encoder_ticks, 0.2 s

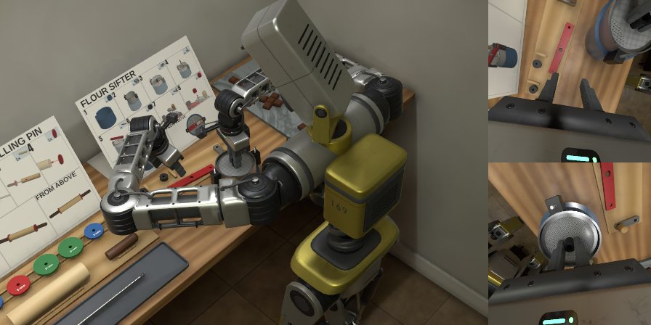R joints 82 13 -88 105 -98 93 18, 353 17 129, 0 0 -100, 96 -29 0, 18. L joints 85 49 -90 101 -81 71 -41, 451 151 136, 0 -34 -94, -100 0 0, 42. Torso joints 475. Base. Camera -673 900 1475, 53 -47 -71, -71 -71 -6
2978,2198,1051,3244,938,3104,2256,18,3010,2611,1027,3199,1123,2859,1584,42,475,0,0,2048

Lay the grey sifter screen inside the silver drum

2972,2198,1046,3243,931,3098,2255,0,3010,2611,1027,3199,1123,2859,1584,42,475,0,0,2048
